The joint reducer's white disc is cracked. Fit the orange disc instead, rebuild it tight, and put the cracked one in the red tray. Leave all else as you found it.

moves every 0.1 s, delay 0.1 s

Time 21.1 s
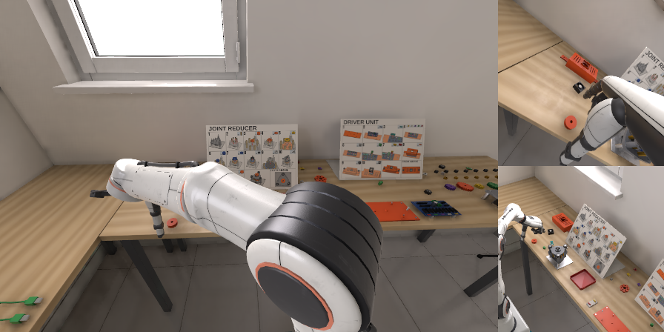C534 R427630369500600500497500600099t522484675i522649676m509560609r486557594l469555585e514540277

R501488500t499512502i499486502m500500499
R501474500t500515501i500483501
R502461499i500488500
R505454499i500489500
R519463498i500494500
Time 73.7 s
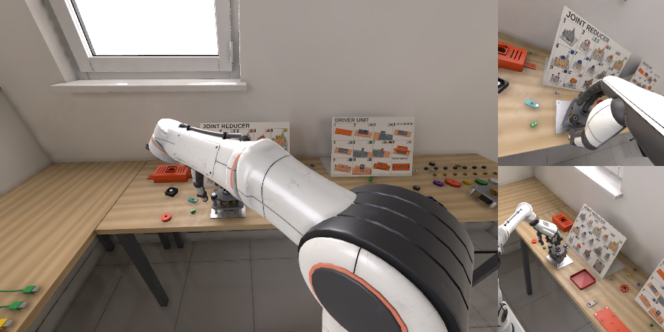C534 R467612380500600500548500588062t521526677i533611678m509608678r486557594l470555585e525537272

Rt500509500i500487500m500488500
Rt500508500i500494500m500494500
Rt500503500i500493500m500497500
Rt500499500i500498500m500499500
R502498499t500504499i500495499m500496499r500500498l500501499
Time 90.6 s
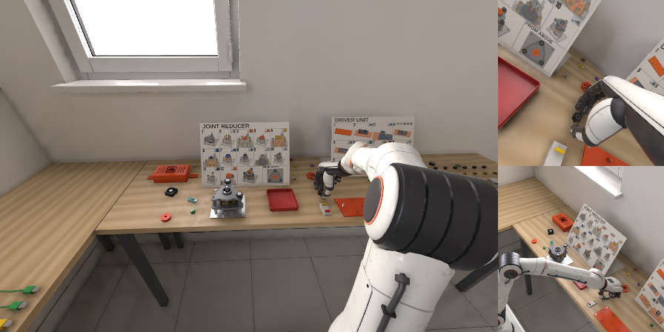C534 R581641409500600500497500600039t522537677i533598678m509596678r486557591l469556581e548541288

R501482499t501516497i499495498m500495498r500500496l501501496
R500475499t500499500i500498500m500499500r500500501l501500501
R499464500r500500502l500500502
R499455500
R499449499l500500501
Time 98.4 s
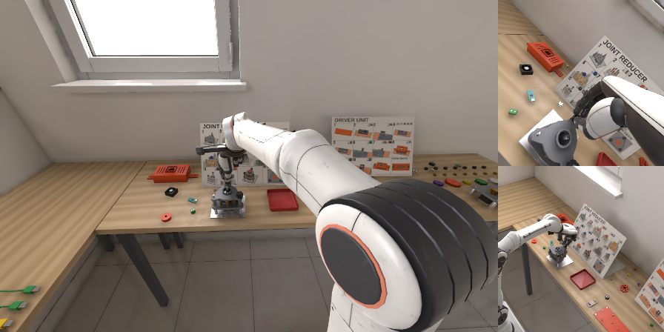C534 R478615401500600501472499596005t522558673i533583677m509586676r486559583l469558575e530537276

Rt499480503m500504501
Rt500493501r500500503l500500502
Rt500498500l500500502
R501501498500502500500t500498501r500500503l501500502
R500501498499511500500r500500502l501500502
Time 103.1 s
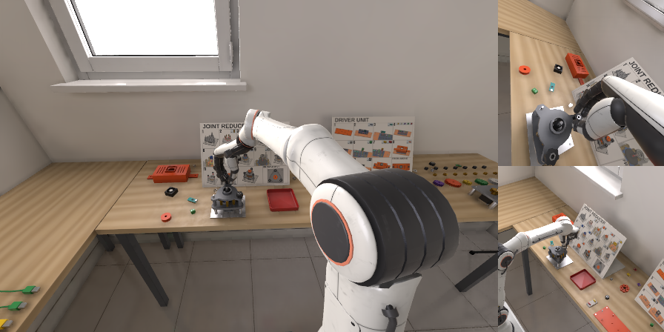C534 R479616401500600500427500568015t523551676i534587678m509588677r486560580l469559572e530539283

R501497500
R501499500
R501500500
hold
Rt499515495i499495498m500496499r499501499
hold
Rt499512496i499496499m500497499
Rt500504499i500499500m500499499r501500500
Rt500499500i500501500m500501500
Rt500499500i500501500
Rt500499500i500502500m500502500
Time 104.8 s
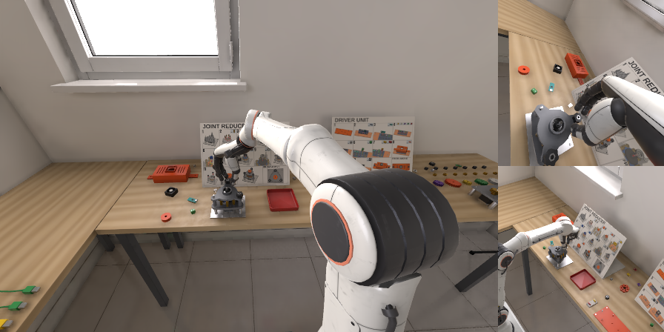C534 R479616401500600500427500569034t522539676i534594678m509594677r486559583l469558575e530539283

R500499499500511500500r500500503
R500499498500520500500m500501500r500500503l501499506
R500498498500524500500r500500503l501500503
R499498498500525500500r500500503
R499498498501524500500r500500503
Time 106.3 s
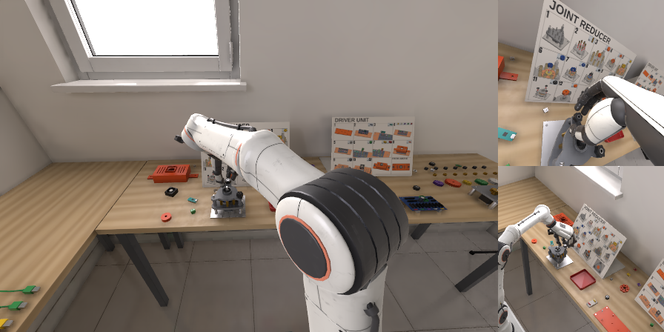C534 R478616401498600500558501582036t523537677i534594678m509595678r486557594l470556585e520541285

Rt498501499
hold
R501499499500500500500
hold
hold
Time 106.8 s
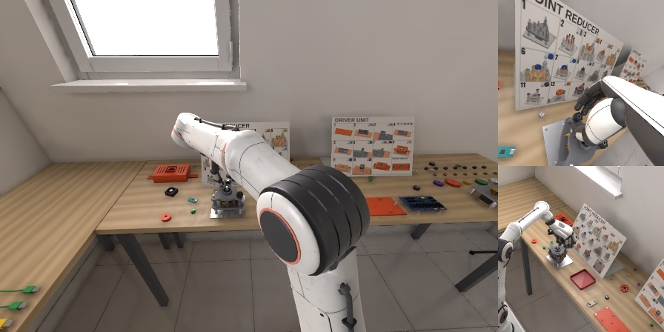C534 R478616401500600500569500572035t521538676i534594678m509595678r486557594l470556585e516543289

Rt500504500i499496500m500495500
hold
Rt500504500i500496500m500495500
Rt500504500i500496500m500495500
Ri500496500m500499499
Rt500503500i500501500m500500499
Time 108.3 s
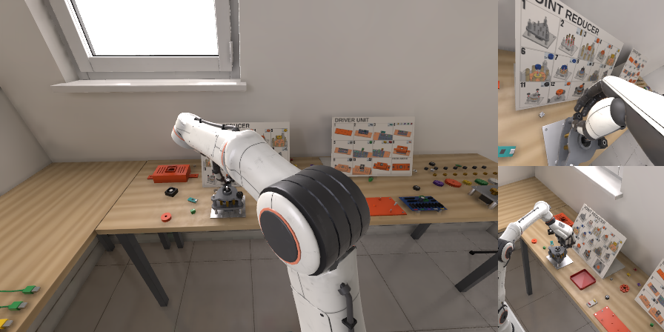C534 R478616401500600500569500572019t522550677i534591678m509590678r486557594l470556585e516543289

Rt500506498i499496499r500500496
R501499500500490500500t500507498m500495498r500500496l501501496
R501498499500471500500t501509497i500495499r500500496
R502498499501461500500t501510497m500495498r500500496l501501497
R502497499501462501500t501512497i499495499m499494498r499501496l500501497
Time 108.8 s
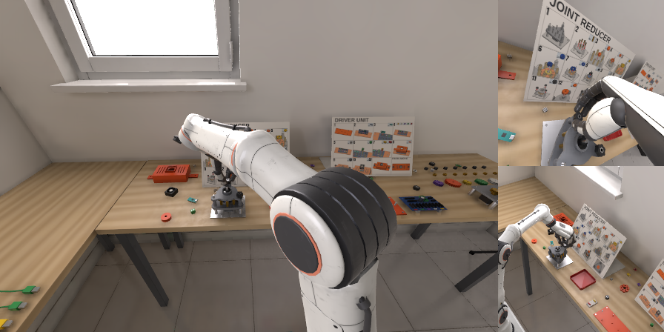C534 R478617401501600499546500589016t522551676i534589677m509589677r486557587l470557578e520541285

R502497499501464501500t501513496i499495499r499501496l500501497
R502498499501467502500t501514496m500493498r500501496l500501497
R502497500501471502500i499494498r500501496l500501497
R502497500501475502500l500501497
R502497500501476501500r499502498
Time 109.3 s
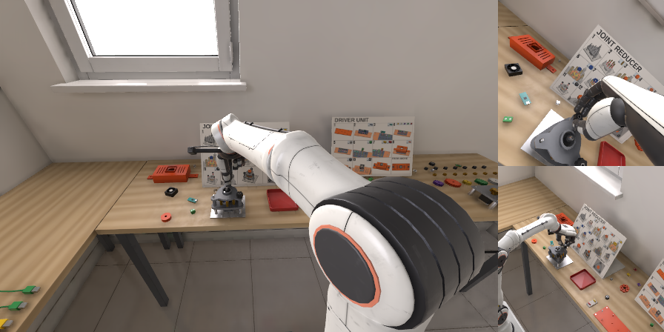C534 R478617401501600499484501599016t521551676i533588677m509588678r486558581l469559574e528537276

R502498500501476501500
R501498501501476501500
R501498501500476501500
R502498501500476501500t502516495r500502499
R502499500500477502500
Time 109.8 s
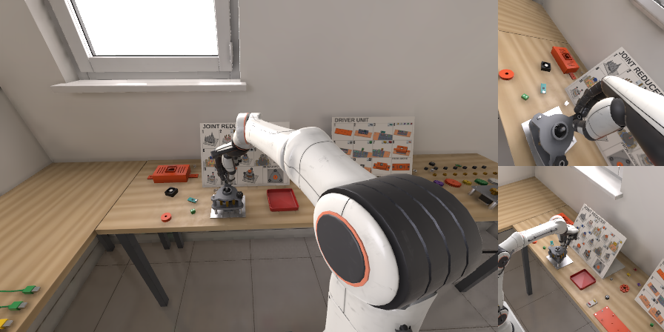C534 R479616401501600500441501580016t521551676i533588677m509588678r486560580l469559572e530538279

R501497500500486502500
R500495500499495501500
hold
hold
hold
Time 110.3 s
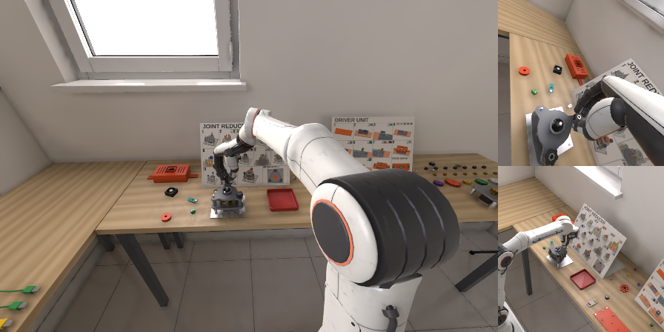C534 R479615401500600500427500569016t522551676i533588677m509588678r486561579l469559572e530539283

R501496499
R501492499
R500490499
R500490499t500509497i500497500m499495498
R501489499
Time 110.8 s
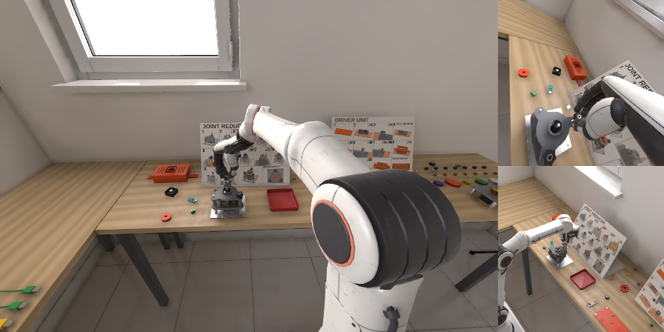C534 R479612401500600500427500569015t522552676i533588677m509588678r486561579l469559572e530539283

R501489499
R501493499i499496499m500495498
R501497499
hold
hold
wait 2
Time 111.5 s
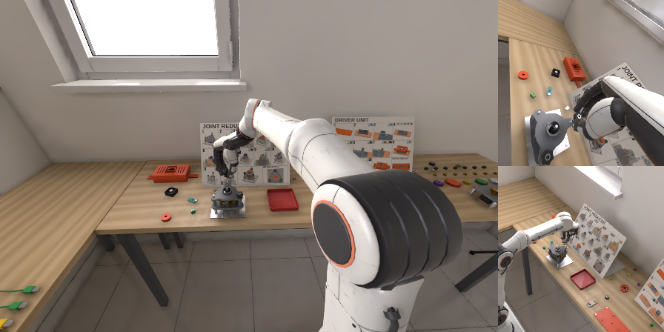C534 R479609401500600500428500569016t522552676i534589678m508589678r486561579l469559572e530539283

hold
R517498500500504500500
R534497501500508500500
R545497502500511500500
R550499503500513500500
R552500503500514500500t499510497m500494497
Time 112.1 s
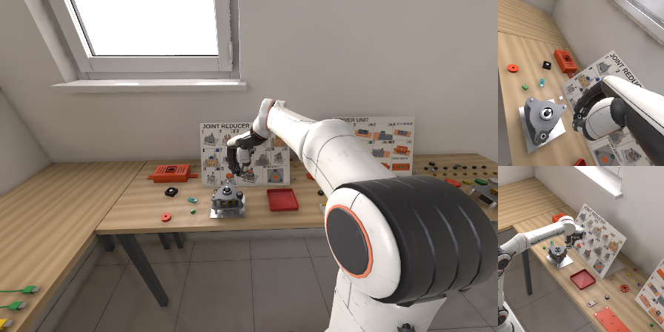C534 R493608402499600500437500578016t522552676i534589678m508589678r486561579l469559572e533538279

R553499503500514499500t499511496i499495498m500493497
R553499503500514499500t500513496i499494498
R552499503500513499500t501514496m500492497
R553499503500513498500
R554500503500514498500
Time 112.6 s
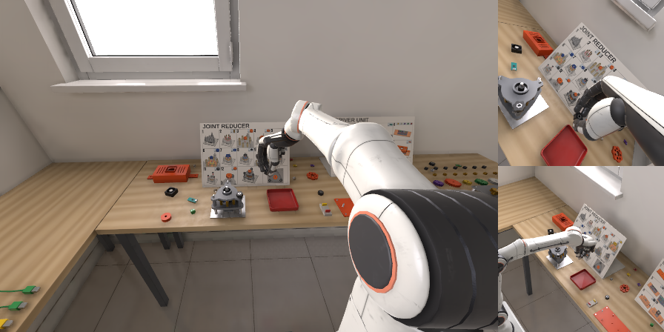C534 R522608404499600500459499591015t521552676i534588678m508588677r486561579l469559572e536537274

R552500502500514499500
R552499502500513499500
R552499503500513499500
R552501503500513499500
R550506503500513498500
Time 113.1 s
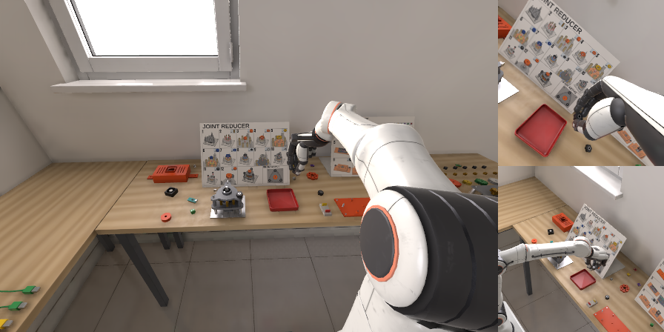C534 R550608405498600500484499599015t521552676i534588678m508588677r486561579l469559572e538537273

R544514503500511498500
R528530502500507499500
R512544500
R502548499
R499542499
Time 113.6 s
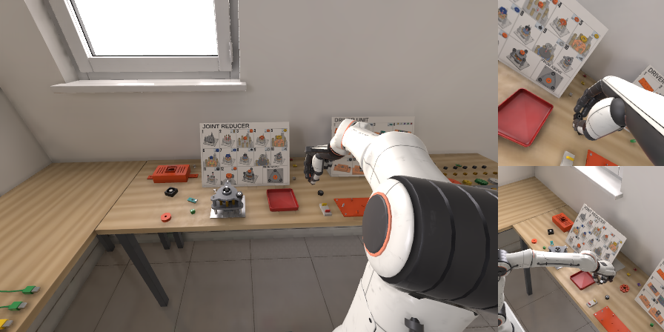C534 R566623406499600500498500600015t521552676i534588678m508588677r486561579l469559572e541537278

R499534499
R499525499500500499500
R499517499
R499511499t500508497i499497499m500494498
R500507499
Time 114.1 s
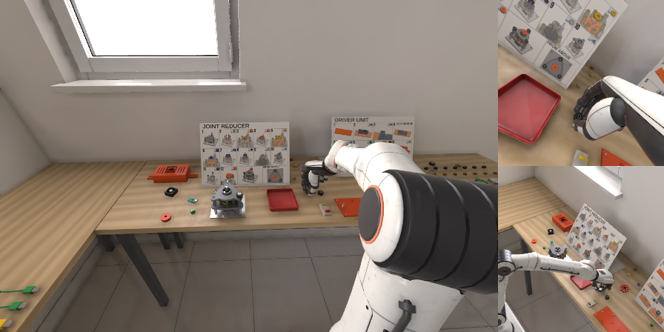C534 R566639406500600499498501600015t521552676i534588678m508588677r486561579l469559572e543539282

R500504500
hold
hold
R500499499
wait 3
R499499499
hold
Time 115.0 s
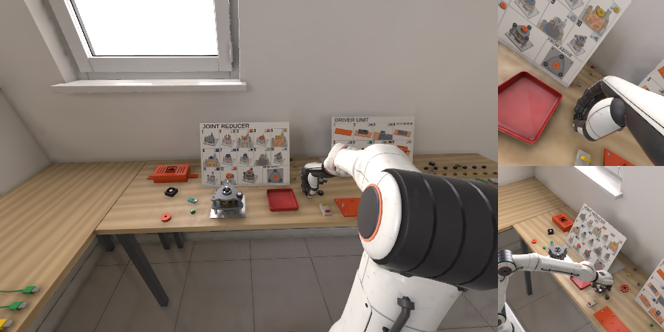C534 R566640406500600500497500600016t521551676i533589678m509588678r486561579l469559572e543539282

hold
hold
R500500499
R500501499
R500501499
hold
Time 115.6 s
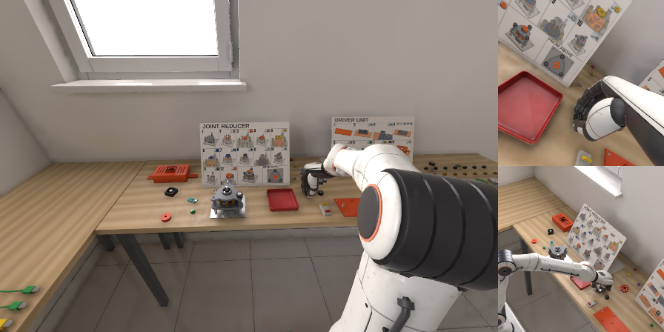C534 R566641406500600500497500600016t521551676i533589678m509588678r486561579l469559572e543539282

hold
R500501499
hold
R500502499t501510498
Rt501511497i499495499m500493497
Rt501513497m500492497
Rt501513496i499494499
Rt501510497i499495499m500494498
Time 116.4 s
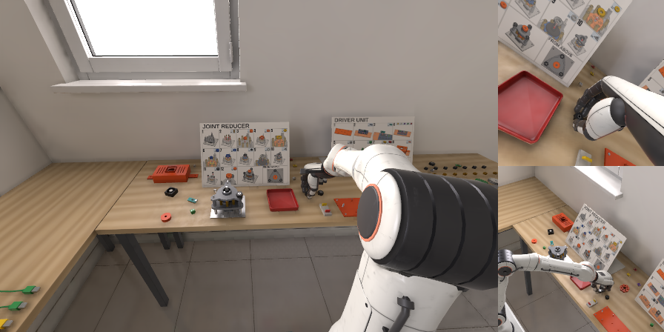C534 R566641406500600500497500600015t521552676i533589678m509588678r486561579l469559572e543539283

Rt500503499i500498499m500498499
Rt500499500i500501500m500501500
Rt500498500i500502500m500501500
Rt500498500i500502500m500502500
Rt500497500i500503500m500502500
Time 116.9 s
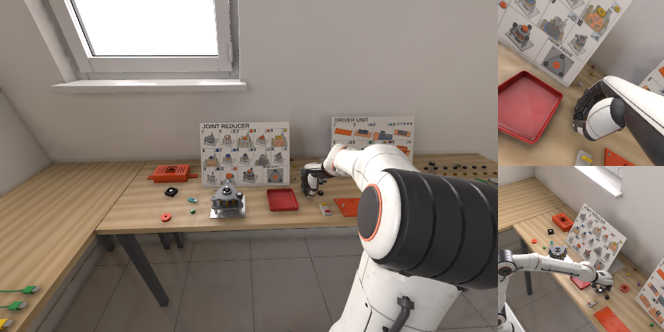C534 R566641407500600500497500600018t521551676i534590678m509590678r486561579l469559572e543539283

Rt500491501i500506500m500506500r500499502l500499502
Rt500486501i500507500m500506500
Rt500485501i500507500m500505500r500497508l501497507
Rt500486501i500503500m501500500r500498505l501498505
R500501499t500489501i500499500m500497500r500498509l502497505
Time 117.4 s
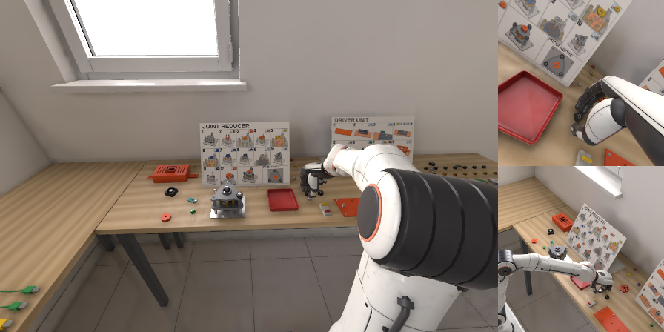C534 R566641407500600500497500600036t521541676i534598678m509597678r486559585l469557577e543539283

R500497499i500496500m500497500r500499507l501498504
R500491499t501506499i500497499m500498499l501500505
R500485499t502522495i499494498m500494497r500500499l500502500
R500479499t503533491i498490497m499489495r500500496l501501497
R500470499t499497501i500500501m500501501r500500502l500500502
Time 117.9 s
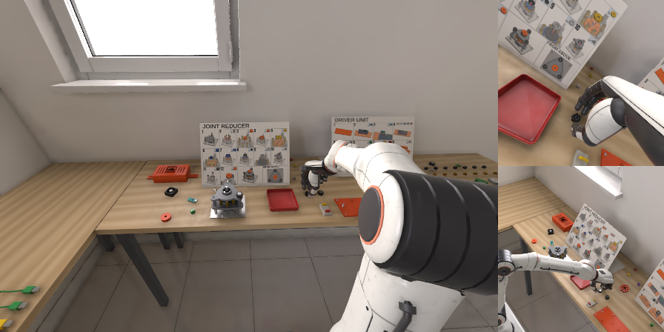C534 R566637406500600500497500600023t523548674i533593676m509591676r486557591l470556582e542538281

R500459500t499494502i500501501m500501501r500500502l500500502
R500451500t498481505i501505502m501507503r500500503l500500503
R497450498r500500501l501500502
R482460493500503500500i501502501
R467472488500506500500t500498501m500501501
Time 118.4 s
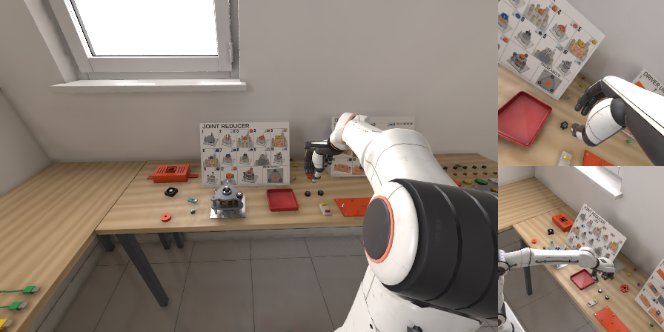C534 R564614406500600500498500600032t521540676i533593678m509593677r486557593l470555584e540537276

R456486484500508500500
R451495482499509500500
R450499482499509500500
R449500482499509501500
R450500482499509501500
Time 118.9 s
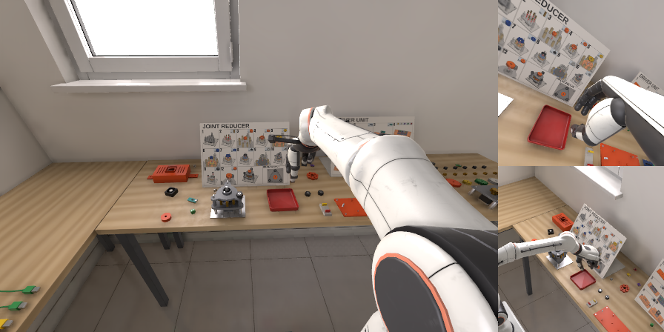C534 R540608397501600500515499599034t521539677i534594678m509594678r486557594l470555585e536536262

R449500482499510501500
R448500481499510501500
R451500482499509501500
R451500482499510501500
R451500482499510501500
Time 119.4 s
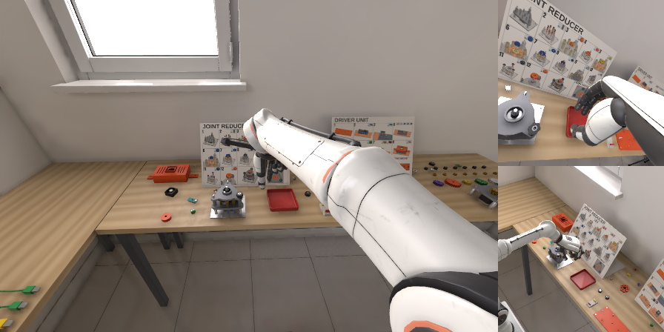C534 R512608388501600501534499594034t521539677i534594678m509594678r486557594l470555585e537536257

R454501483498508501500
R462502486498507501500
R473505490498505501500
R483509494498503501500
R493506497
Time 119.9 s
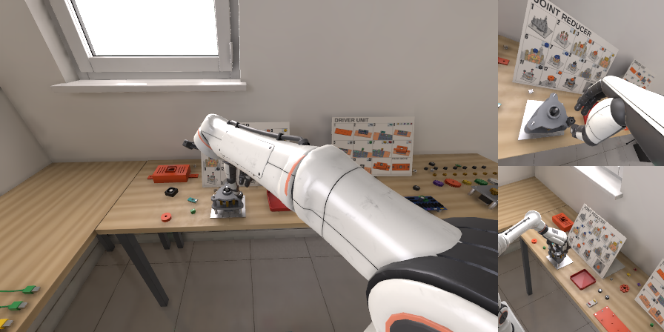C534 R492610381501600501547499588034t521539677i534594678m509594678r486557594l470555585e535535262

R499502499
hold
hold
hold
hold
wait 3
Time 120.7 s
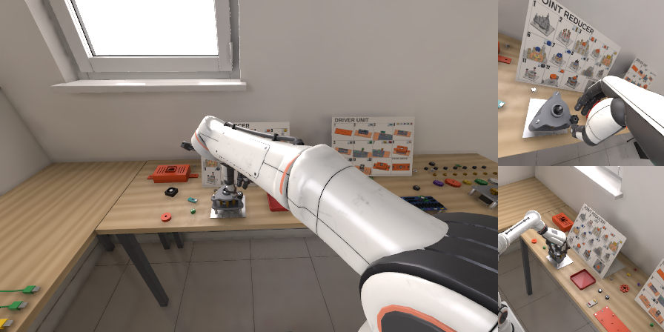C534 R491611381500600500548500588034t521539677i534594678m509594678r486557594l470555585e534536263

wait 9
R501507500
R501514500
R501514499
R501509499
R501504499
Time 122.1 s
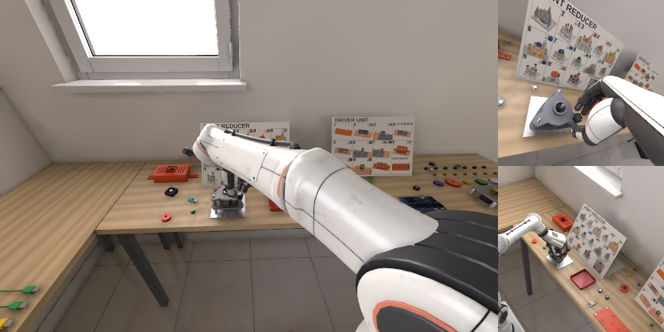C534 R491616381500600500548500588034t521539677i534594678m509594678r486557594l470555585e534536263

hold
hold
Rt500503500i500497500m500497500
Rt500505500i500495500m500495500
Rt500505500i500495500m500495500
Rt500504500i500495500m500494500
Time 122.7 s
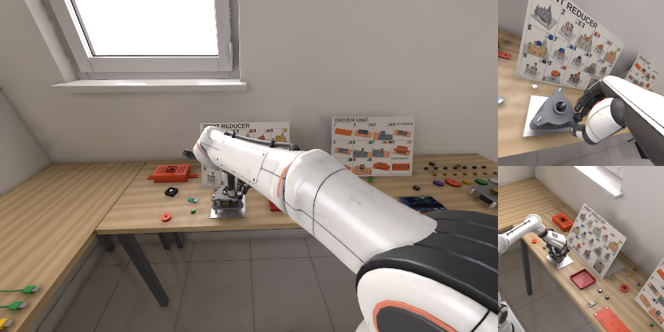C534 R491617381500600500548500588027t521542677i534591678m509591678r486557594l470555585e534536263

Rt500504500i500495500m500500499
R500500499t500504500i500494500m500500499
Rt500504500i500500499
Rt500504500
Rt500504500
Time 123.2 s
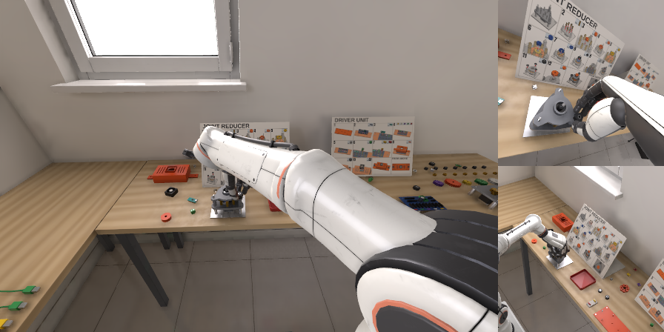C534 R491617381500600500548500588019t522548677i534588678m509590678r486557594l470555585e534536263

Rt500504500i499500500
Rt500503499i499498500m500498499l500500499
Rt500508497i499495499m499495498r500500497l500501497
Rt501513495i499491498m499492497r500500496l501500496
Rt501514495r500500496l501501496
R501499500500498500500m500492498r500500496l501501496
R501499499500485500500r500500496l501501496
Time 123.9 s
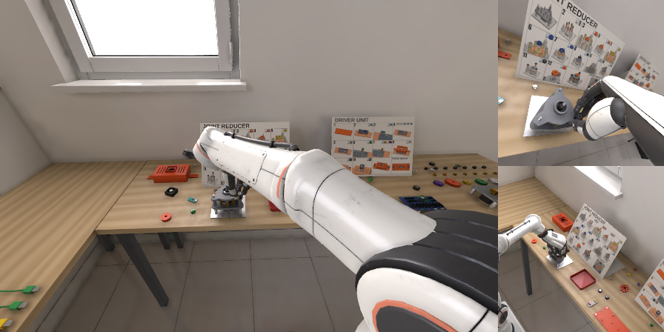C534 R491617381500600500548500588015t521552676i534587678m508589677r486557590l470556581e534536263

R502498499501471500500r500501496l500501497
R502498499501467500500m500493497r499501496l500501497
R502498500500471501500
R502498500500474501500i498493497r499501496l500501497
R502498500501476501500
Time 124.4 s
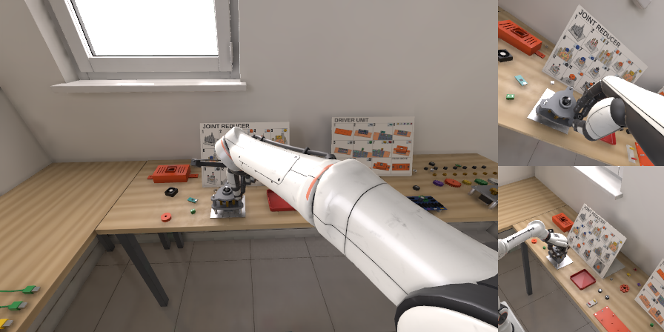C534 R491617380501600499504501600015t522551676i534587678m509589678r486558584l470558576e537536256

R502498500501478501500r500501497l500501497
R502496501501485501500i499493498r500502498
R502495501501494501500
R501495500
hold
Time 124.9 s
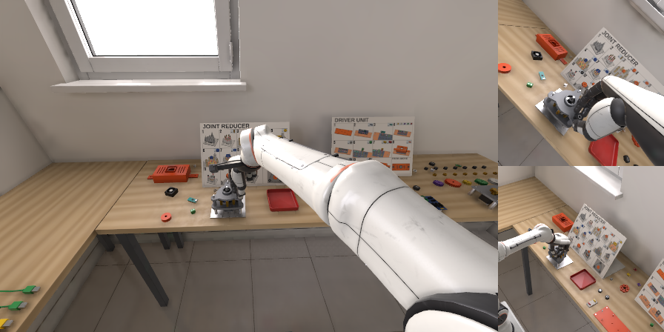C534 R491616380501600500471500596015t522551676i534587677m509588677r486560580l469559572e538536254

hold
hold
R501497499
R501494499
R501490500
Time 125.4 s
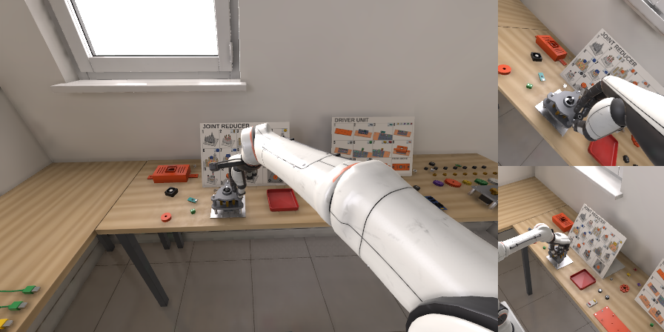C534 R491615380500600500472500596015t522551676i534587678m509588677r486560580l469559572e538536254

R501489500
R501489499
R500489499
R500492500
hold
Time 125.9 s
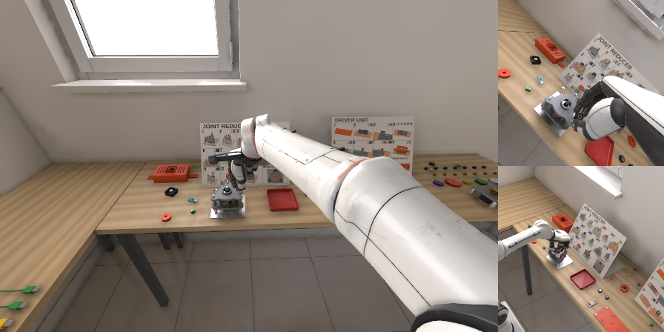C534 R491609380500600500472500596015t522551676i534587678m509588677r486560580l469559572e538536253

hold
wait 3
Rt500514496r500501499
hold
hold
R516499504500507501500
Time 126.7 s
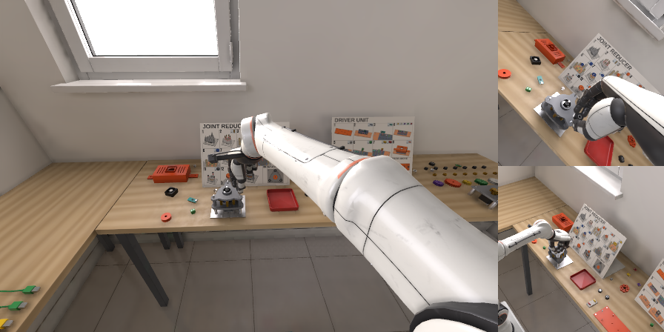C534 R491609381500600500472500596015t521551676i534587678m509589677r486561579l469559572e538536253

R531499508500514501500
R538502509500517500500
R536510509500516499500
R525528507500510499500
R512544503
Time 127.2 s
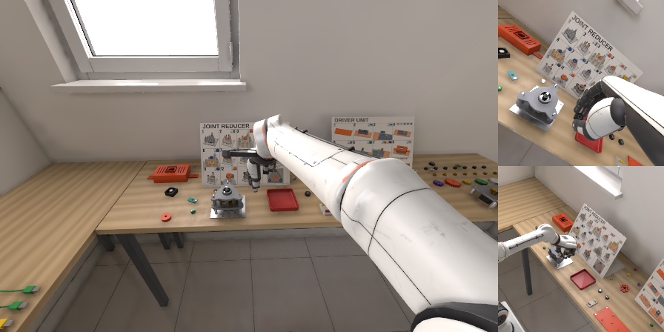C534 R507612385499600500496500600015t521551676i534587678m509589677r486561579l469559572e537536252

R505550500500501499500
R501544500
R500536499
R500528499
R501519499
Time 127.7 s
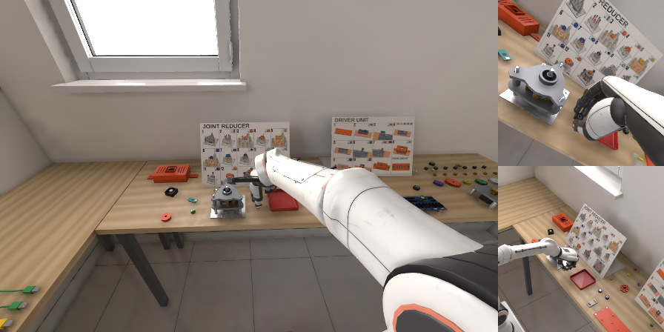C534 R508635385500600499497501600015t521551676i534587678m509589677r486561579l469559572e536535258

R501511499
R501507499
R500505499
hold
hold
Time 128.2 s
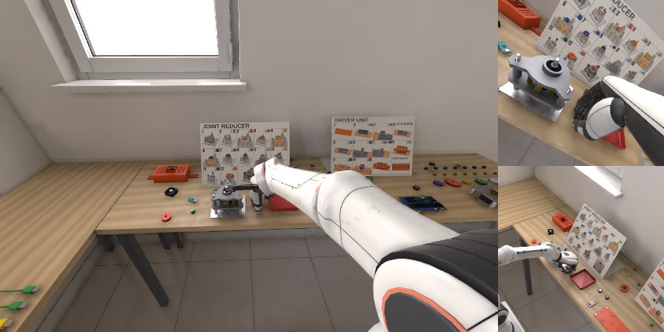C534 R508641385500600500497500600015t521551676i534587678m509589677r486561579l469559572e536535260

R501500500
hold
hold
R500500499
R500501499
hold
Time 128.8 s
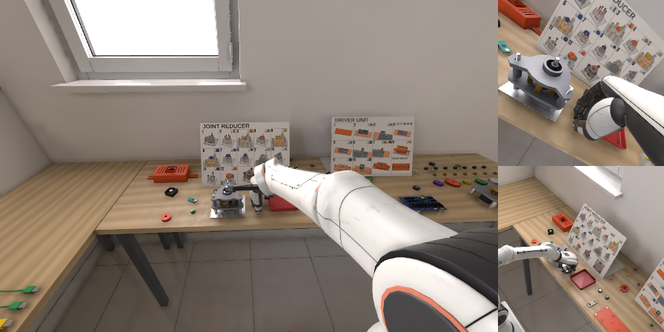C534 R508641385500600500497500600015t521551676i534587678m509589677r486561579l469559572e536535261

hold
Rt500507498i499496499m500497499
Rt500499500i500499500m500499500
Ri500501500m500501500
Rt500498500i500502500m500501500
Rt500498500i500502500m500502500
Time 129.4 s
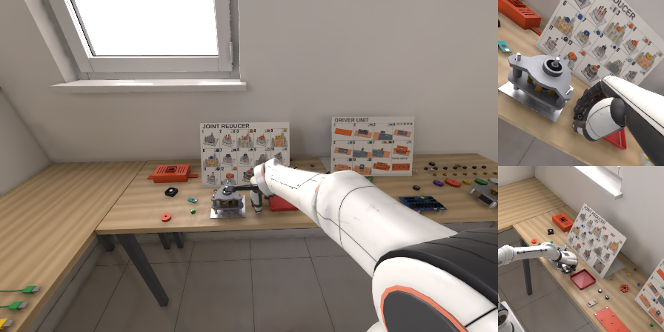C534 R508641385500600500497500600018t521550676i534588678m509590678r486561579l469559572e536535261

Rt500497500i500503500m500502500
Rt500488501i500507500m500507500r500498505l501498505
Rt500486501i500508500m500508500l500498505
Rt500486501i500505500m500505500r500496506l501498508
Rt500490500i500499500m500499500r500499507l501499506
